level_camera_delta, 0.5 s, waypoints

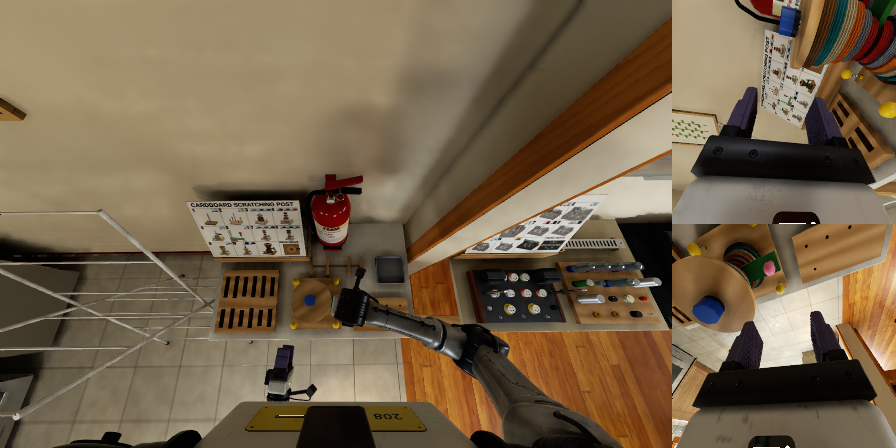R 37 740 8, 0 100 0, 99 0 -15, 60. L -162 823 -121, 9 0 100, 1 100 0, 60. Base. Head 0 69. Camera 1073, 0 93 36, 100 0 0

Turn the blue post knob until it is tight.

R532497494500500500500 L494500491500500500500 B500500500
